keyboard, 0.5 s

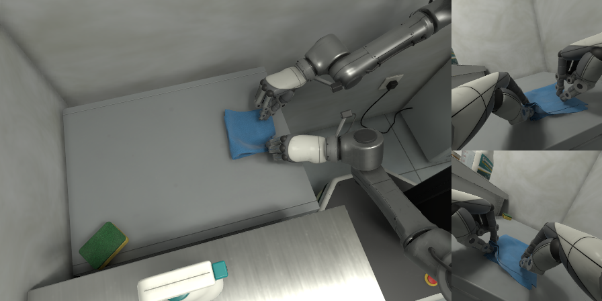R 110 760 449, -36 86 -37, -86 -46 -23, 0, tips 17 43 134, 18 56 136, 7 48 74, -11 44 66. L 129 770 362, -52 79 32, 85 47 22, 0, tips 17 -43 134, 18 -58 135, 7 -48 68, -12 -47 60. Camera 1504, 0 91 41, 100 -1 0

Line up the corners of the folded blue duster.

L> f9
